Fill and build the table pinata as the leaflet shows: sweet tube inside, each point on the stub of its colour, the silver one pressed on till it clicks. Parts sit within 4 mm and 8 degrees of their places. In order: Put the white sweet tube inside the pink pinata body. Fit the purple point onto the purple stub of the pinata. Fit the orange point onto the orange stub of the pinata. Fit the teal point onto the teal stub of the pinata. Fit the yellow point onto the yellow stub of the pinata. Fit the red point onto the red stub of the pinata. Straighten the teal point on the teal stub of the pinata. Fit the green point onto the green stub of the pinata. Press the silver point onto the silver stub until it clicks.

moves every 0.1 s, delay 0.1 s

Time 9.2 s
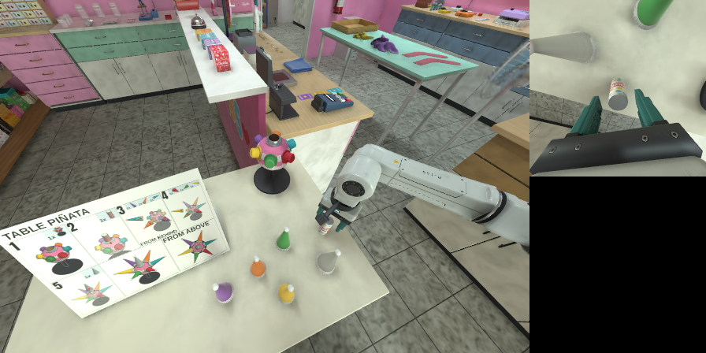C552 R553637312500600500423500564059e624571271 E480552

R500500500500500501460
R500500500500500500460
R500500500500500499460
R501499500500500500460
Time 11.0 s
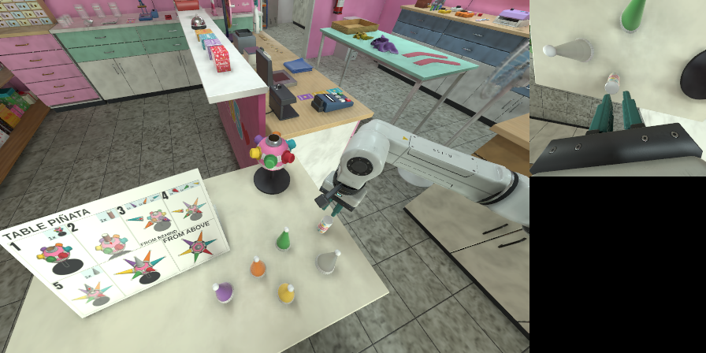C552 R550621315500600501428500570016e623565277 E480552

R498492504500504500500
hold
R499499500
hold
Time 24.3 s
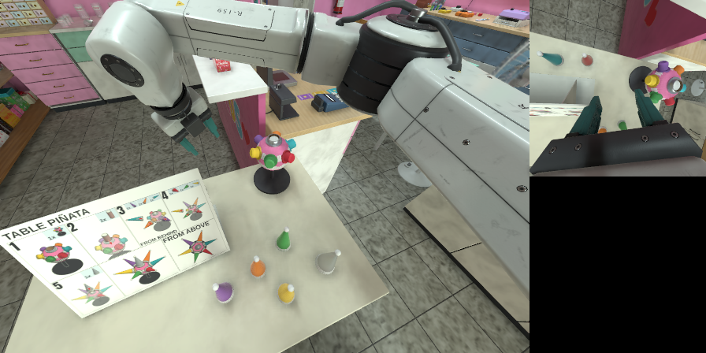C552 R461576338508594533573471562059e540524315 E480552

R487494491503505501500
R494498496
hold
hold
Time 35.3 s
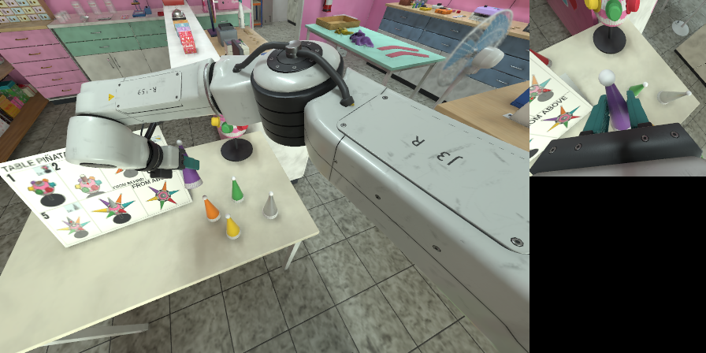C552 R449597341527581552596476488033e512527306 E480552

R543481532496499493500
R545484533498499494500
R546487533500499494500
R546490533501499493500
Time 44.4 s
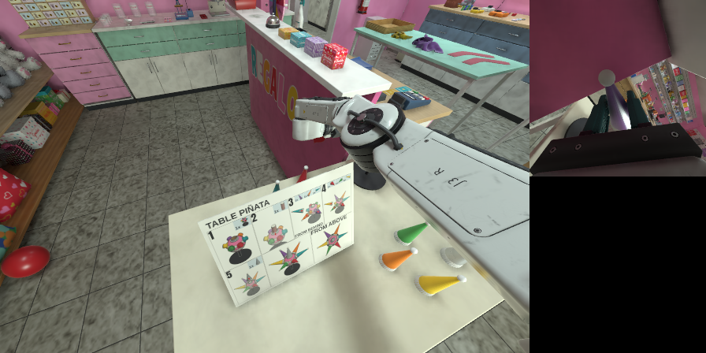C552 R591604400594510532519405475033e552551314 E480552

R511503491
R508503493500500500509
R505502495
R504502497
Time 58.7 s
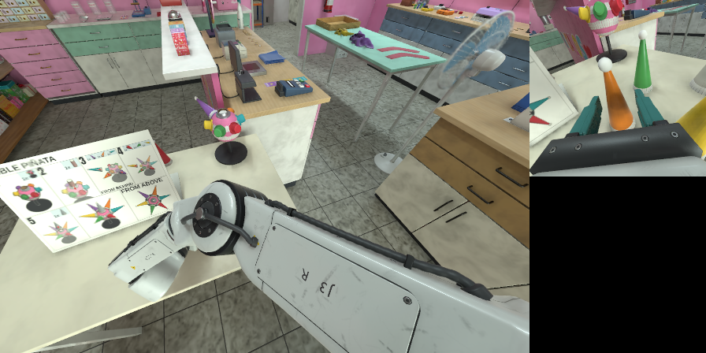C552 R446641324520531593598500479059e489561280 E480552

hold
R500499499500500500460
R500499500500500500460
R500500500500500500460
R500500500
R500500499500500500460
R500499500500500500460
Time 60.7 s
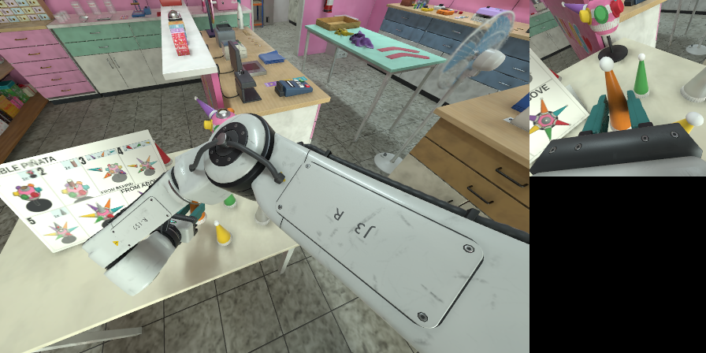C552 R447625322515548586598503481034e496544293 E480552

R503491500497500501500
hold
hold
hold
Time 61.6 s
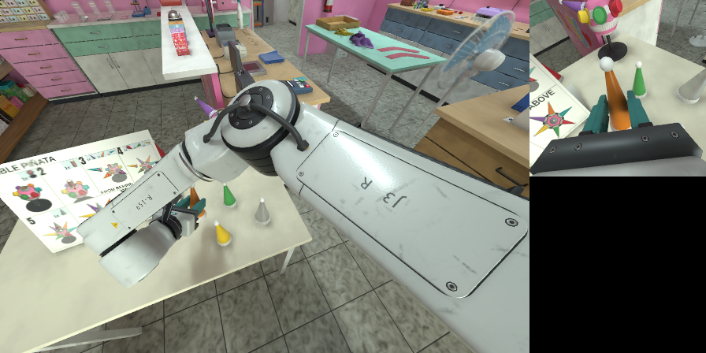C552 R449618322512556582598505483034e504535300 E480552

R531464503485495508500
R537464505485494508500
R539466506486493509500
R542468507486493510500
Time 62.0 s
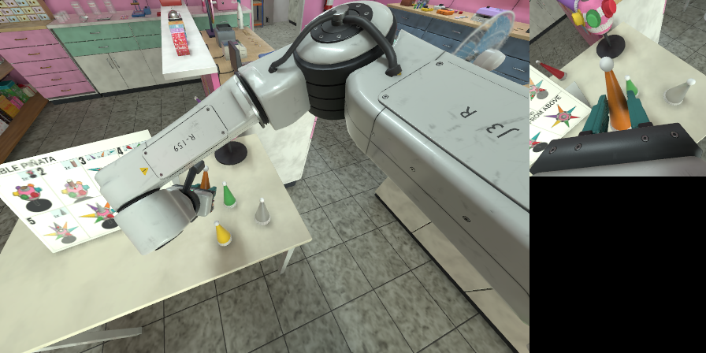C552 R461604323499571570598513488034e527520312 E480552

R543469507486492510500
R544470507486492510500
R544470508487492510500
R543470508487492510500
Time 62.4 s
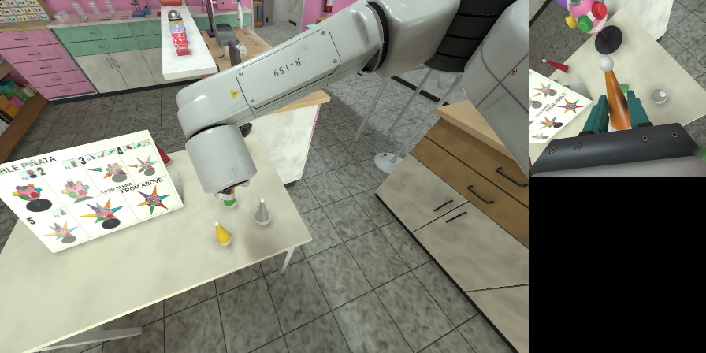C552 R479591326481582553596526495034e564508314 E480552

R542472507487492511500e582492472
R536475507489493510500
R529479507492494508500
R519486505495496506500
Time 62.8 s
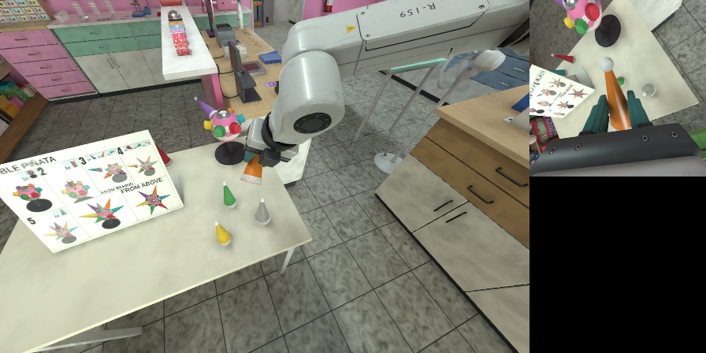C552 R498578329462586534592540500034e602505301 E480552

R510492503497498503500
hold
R501500500
hold
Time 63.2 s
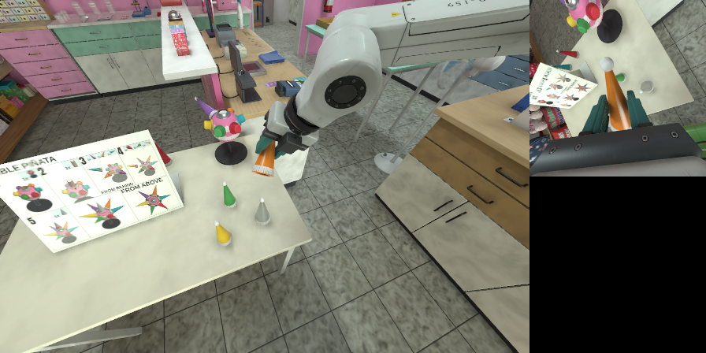C552 R502575330458586529590544501034e606507299 E480552

R501500500500500501500
hold
hold
hold
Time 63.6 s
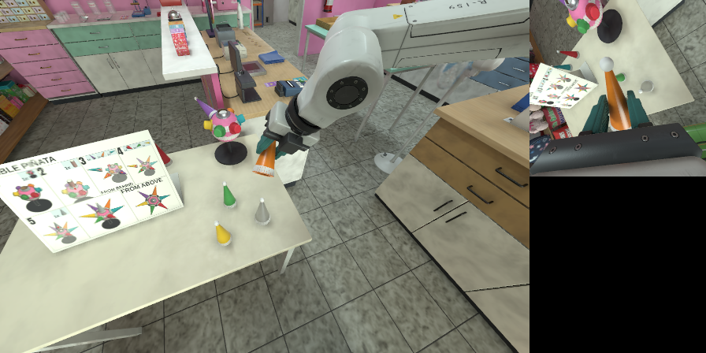C552 R502575330457586529590544501034e607507299 E480552

B503501500
B507503500
R499500500 B511506500
B515508500
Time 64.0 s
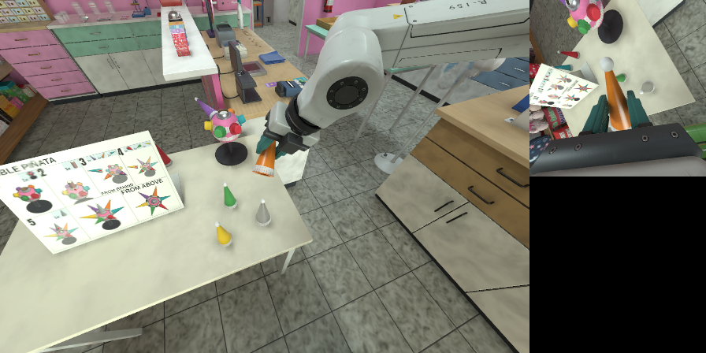C552 R502575330457586529590544501034e607507299 E480552

B519509500
B522510500
B525512499
B528514499
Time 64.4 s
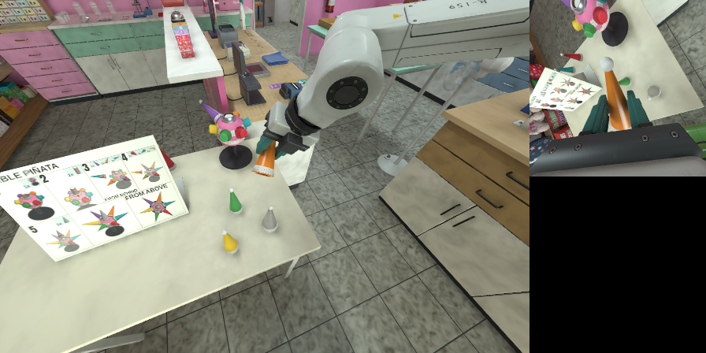C552 R502575330457586529590544501034e605507300 E480552

B531515500
B534516500
B536517499
B537518499
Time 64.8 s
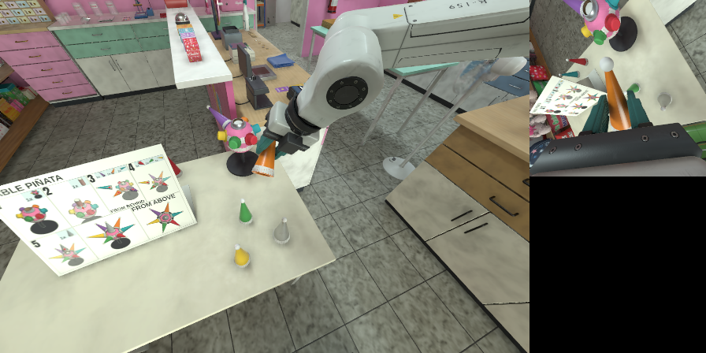C552 R502575330457586529590544501034e607507299 E480552

B538518500
B539518500
B539519500
B539520500
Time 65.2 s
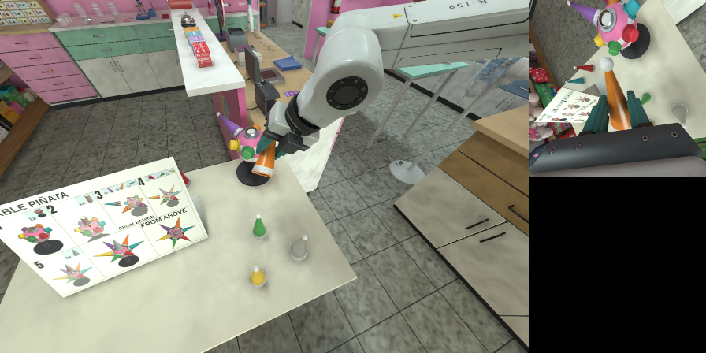C552 R502575330457586529590544501034e607507299 E480552

B539519499
B539518499
B538518500
B536517500
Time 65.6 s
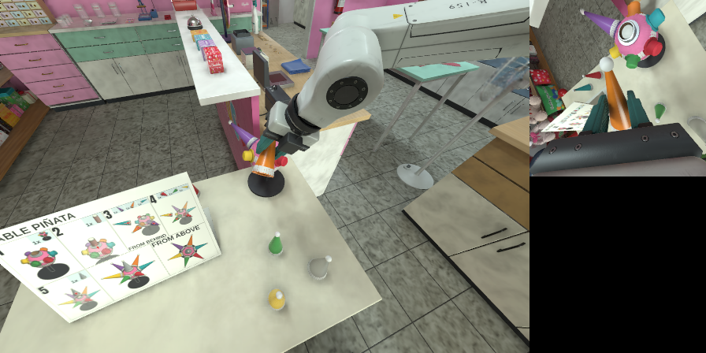C552 R502575330457586529590544501034e605507300 E480552

B534516499
B531516499
B529515500
B526512500
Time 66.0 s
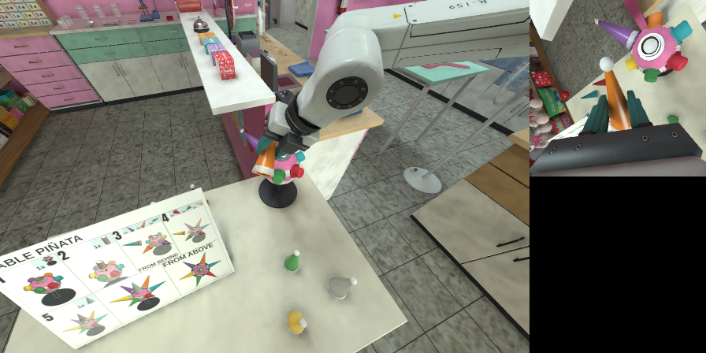C552 R502575330457586529590544501034e607507299 E480552

B523511500
B520510500
B516508500
B513506500
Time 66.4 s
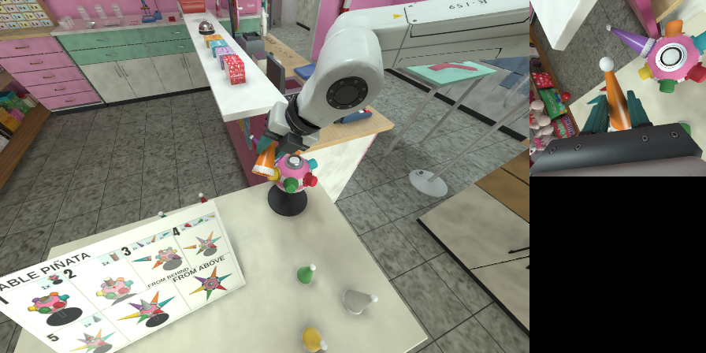C552 R502575330458586529590544501034e606507299 E480552

B509504500
B505502500
hold
hold
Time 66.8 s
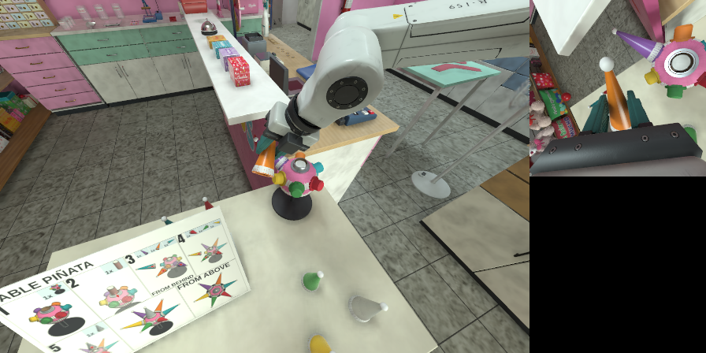C552 R502575330458586529590544501034e607507299 E480552

hold
R502500501500500501500
R506500504500499502500
R514500510499497505500
R522501517498495509500
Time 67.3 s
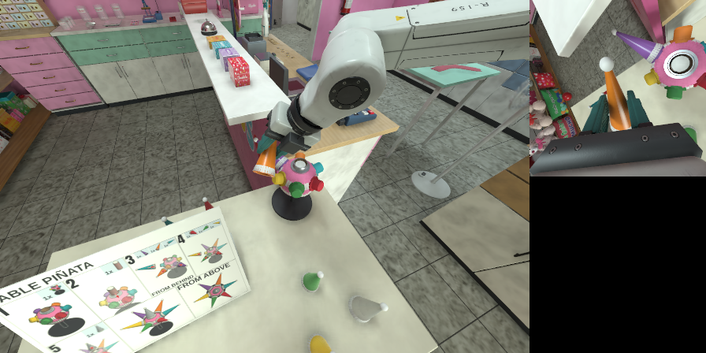C552 R503575330456585529589545501034e608508298 E480552

R531502523497494513500
R536502528498493515500
R538503532498492516500
R538505534499491516500
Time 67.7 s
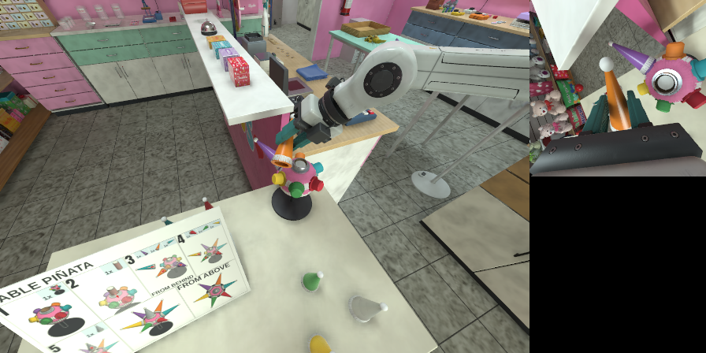C552 R515576339441577522580560507034e623527288 E480552

R536508536500491516500
R532510539500492516500
R524515541500492515500
R517520542501491515500
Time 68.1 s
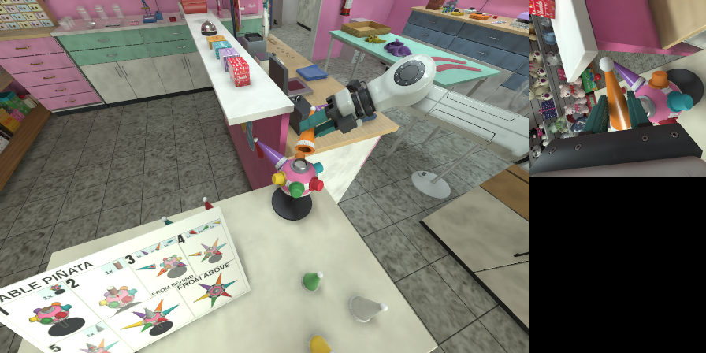C552 R531579355422561512562577515034e625552281 E480552

R509526541502491515500
R503530537502492515500
R497531528502493514500
R493530520501494512500
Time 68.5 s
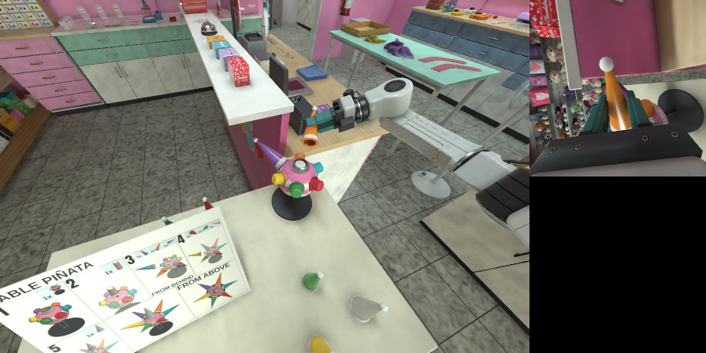C552 R536591373408539501538590523034e605568293 E480552

R491528512501495510500
R492523507501496508500
R494516502501498505500
R496508500501499503500
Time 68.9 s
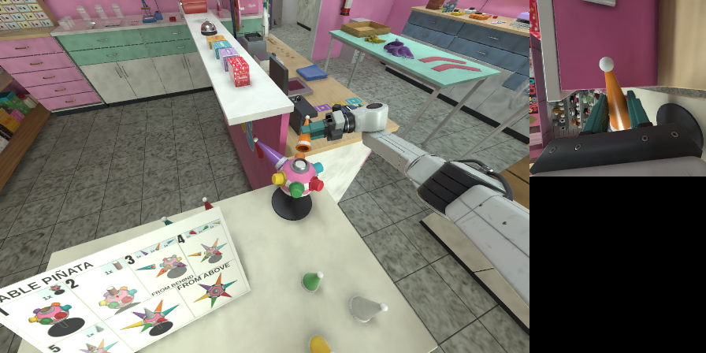C552 R534601378404526495524594526034e591571299 E480552

R498503500
R499501500
hold
hold
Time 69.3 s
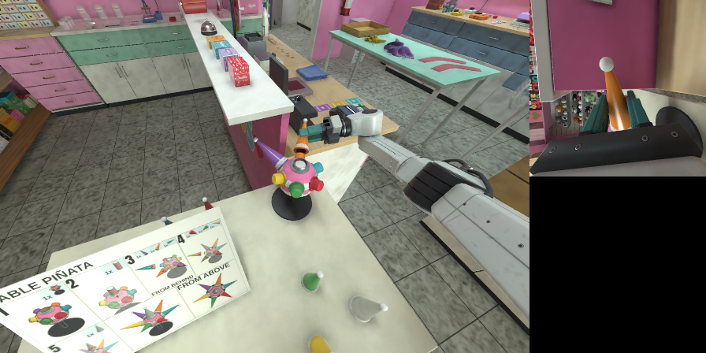C552 R533604378403523495521594527034e587572300 E480552

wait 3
R499499500
hold
R499499500
hold
hold
R499501497500499500509
R499503493
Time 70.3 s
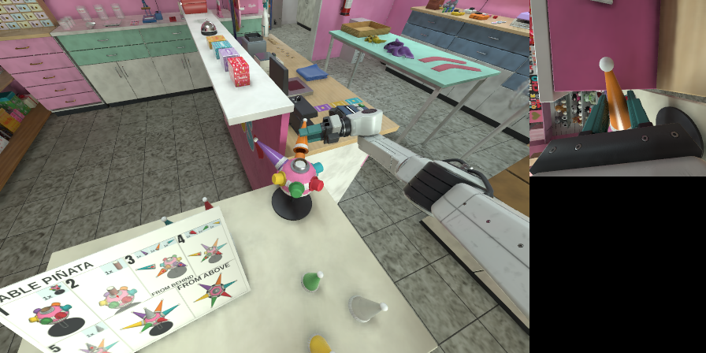C552 R532603378403523494521594527034e587572300 E480552

R498504488
R498504485
R498504486
R498504487
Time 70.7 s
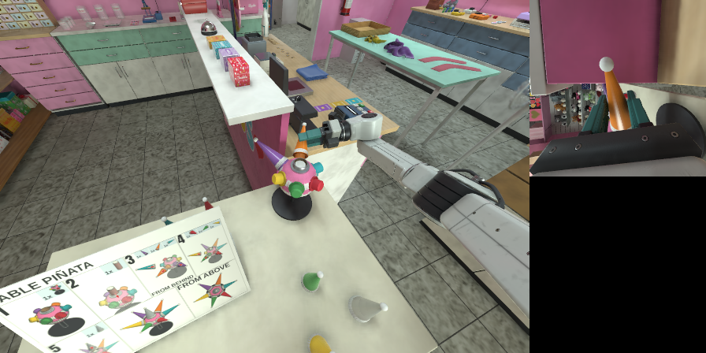C552 R531605373403524494521594527035e592575296 E480552

R498503490
R499502493
R499503495
R500504496
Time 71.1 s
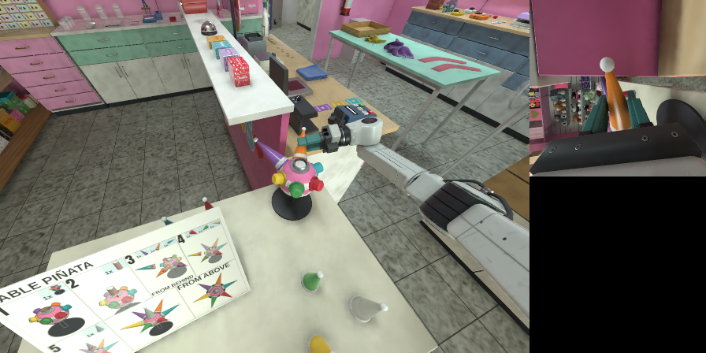C552 R530607369403523494521594527035e596579291 E480552

hold
R500504497500499499509
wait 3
R500503498500499499500
hold
R500503498
hold
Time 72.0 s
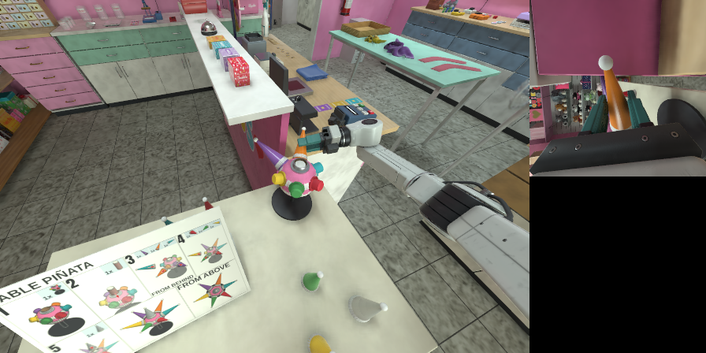C552 R530607369403523494520594526036e596579291 E480552

hold
R500503498500499499516
hold
hold
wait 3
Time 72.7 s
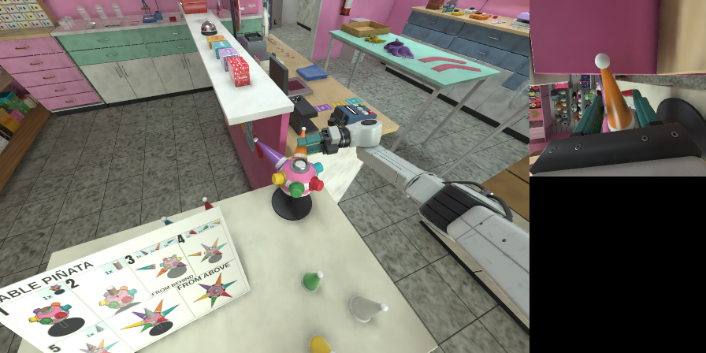C552 R530608368403523493521594527052e596579291 E480552

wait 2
R504499500500500500508
R508497500
R516491500
R522484499500500499500
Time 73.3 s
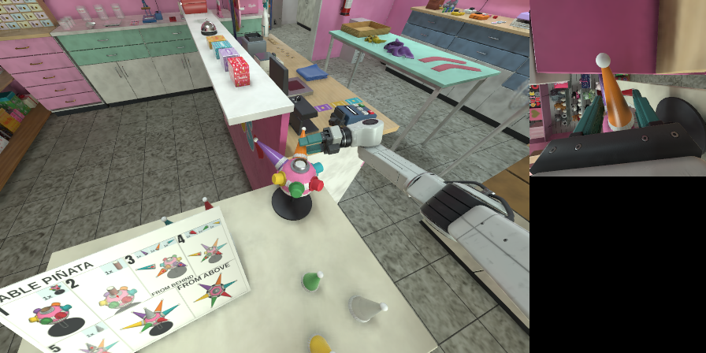C552 R532607368403523493521594527052e597579291 E480552

R520473494500500497500
R512463489499501495500
R497458485498501492500
R483458482497501489500
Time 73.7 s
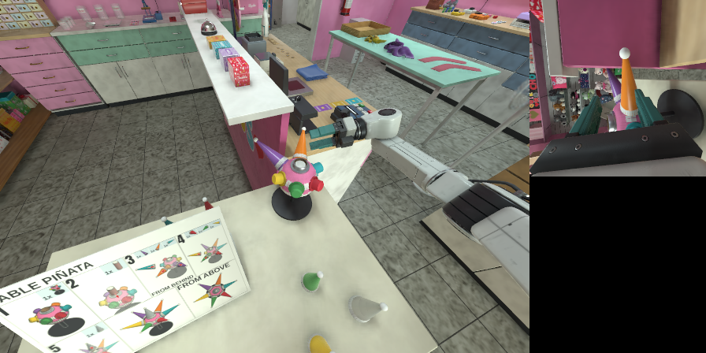C552 R539597366404527494525593526060e606575287 E480552

R472462479496501487500
R467467479496502486500
R461473479496502486500
R458477478496502486500
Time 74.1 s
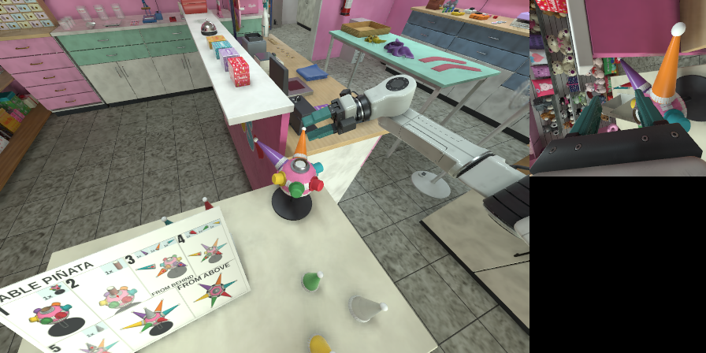C552 R529581358411544494542588520060e615564286 E480552

R456481478497503486500
R455484479497503486500
R454488479497503486500
R453492479497504486500
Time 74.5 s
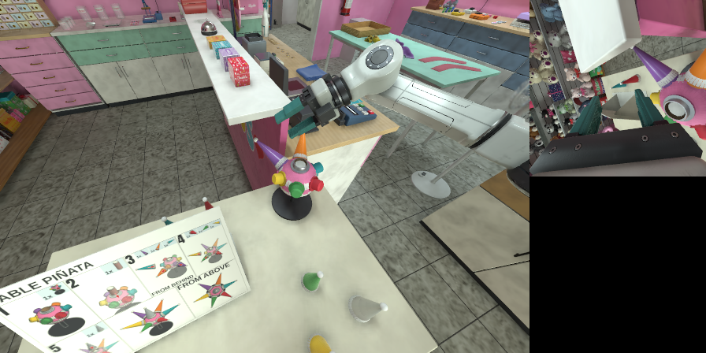C552 R508572348423564495563577513060e612544296 E480552

R453495479497504486500
R453498479497504486500
R452502480498504486500
R452505480498504486500
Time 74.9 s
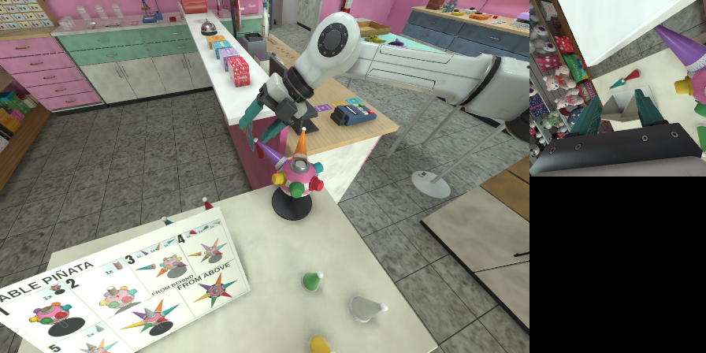C552 R491570340436577496576564507060e602530305 E480552

R452508480498504486500
R453511480498505486500
R454514481499505486500
R455517481499505486500
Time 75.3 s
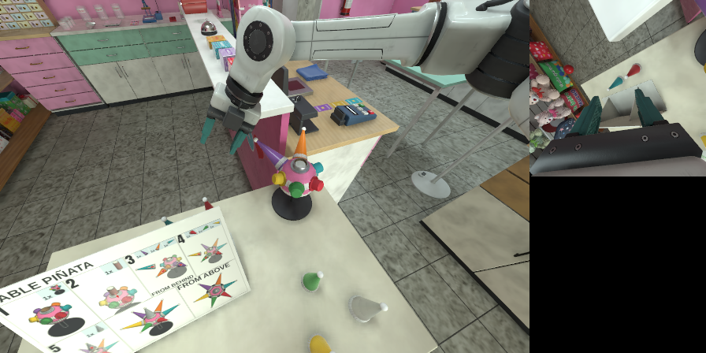C552 R470574332453588497588547500060e578516313 E480552

R456521482500505486500
R457524483500505486500
R459527484500505486500
R461531484500505486500
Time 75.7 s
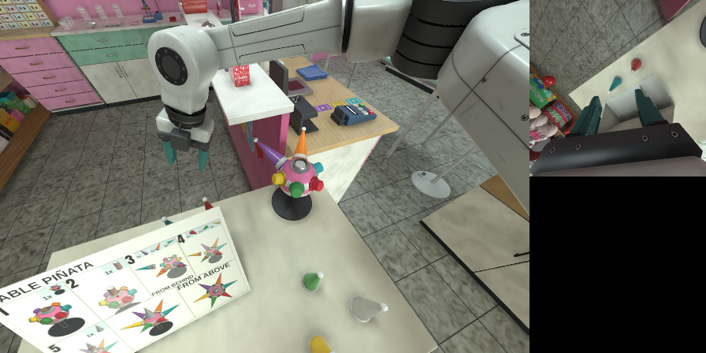C552 R449584324474597498596526492060e541512314 E480552

R464535485500505486500
R466537486501505487500
R470541488501504489500
R475542490501503492500
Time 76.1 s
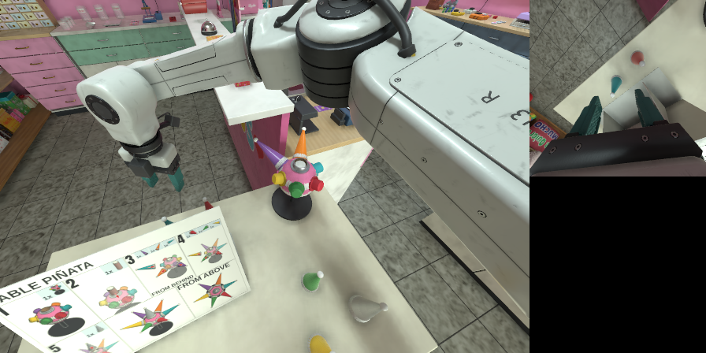C552 R435597318492600499599508486060e520519309 E480552

R483539493501502495500
R490532496
R496522499
R499512500
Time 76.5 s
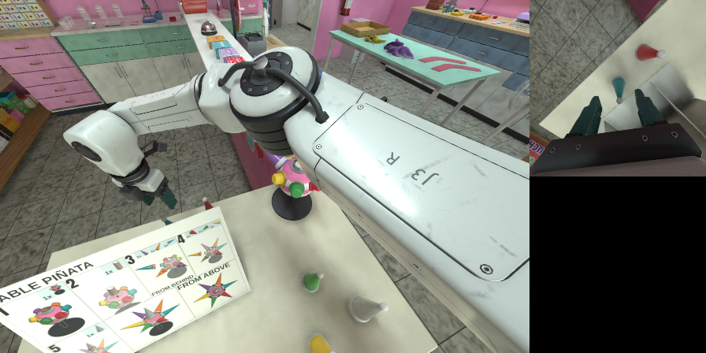C552 R427613315500600500598500483060e505530301 E480552

R499505500
R500501500
hold
hold
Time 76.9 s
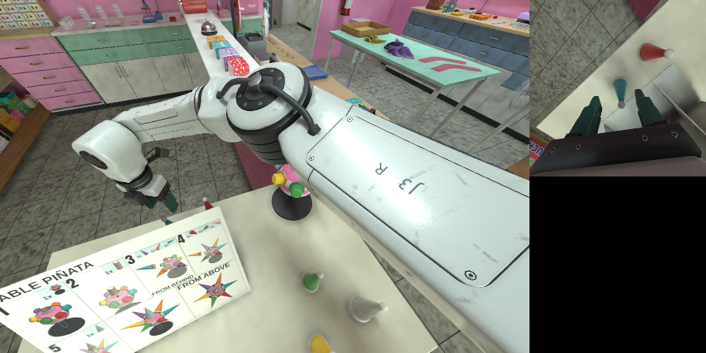C552 R427617315500600501598500483060e504533301 E480552

hold
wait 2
R500502499
R500506498
R500514496
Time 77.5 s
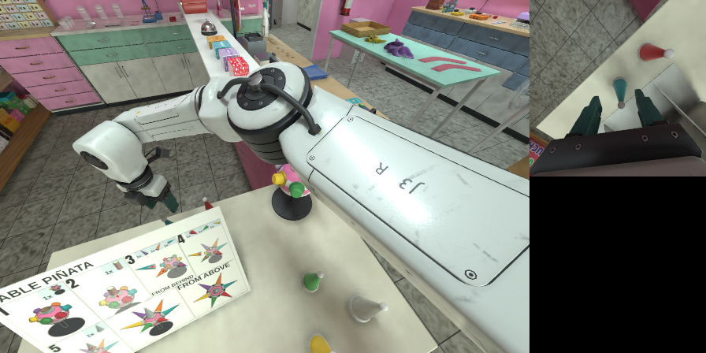C552 R427617315500600501598500483060e504533301 E480552

R500521493
R499529490
R499533489
R499533490500501500500
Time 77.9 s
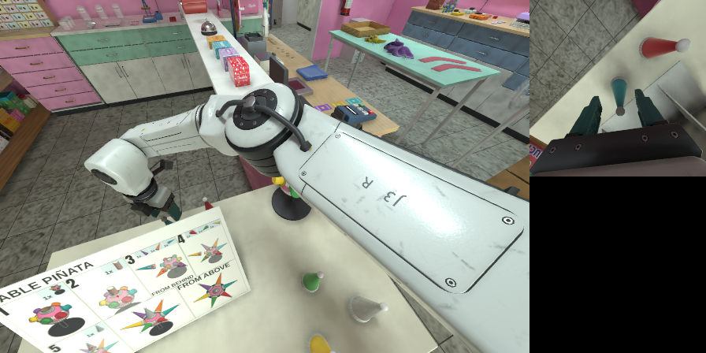C552 R427628312500600500599500483060e503538299 E480552

R500529492
R500523494
R500516497
R500510498
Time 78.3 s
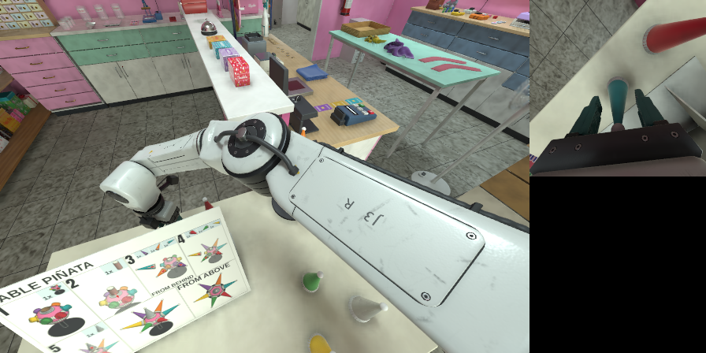C552 R427640309500600500598500482060e501547296 E480552

R500506499
hold
hold
hold
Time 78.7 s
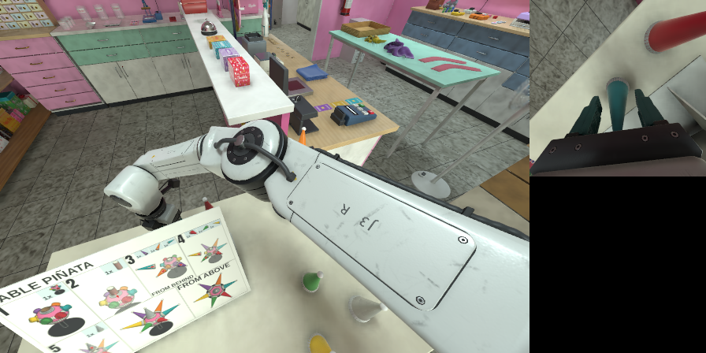C552 R426641308500600500598500482060e500548296 E480552

R500499500499500500460
R500500500499500500460
R500500499500500500460
hold
hold
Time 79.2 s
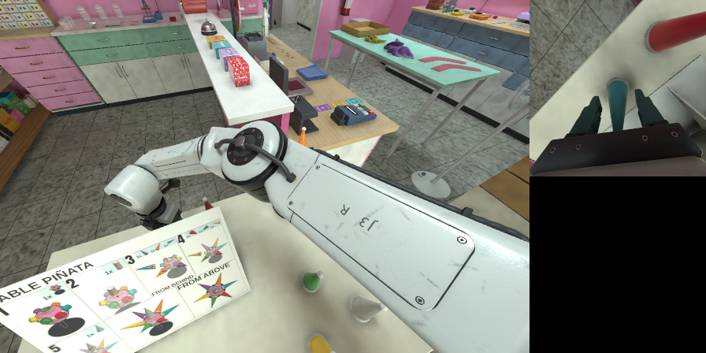C552 R426642308500600500598500482060e500548296 E480552

R500500500500500500460
R500500500500500500460
R500499500500500500464
hold
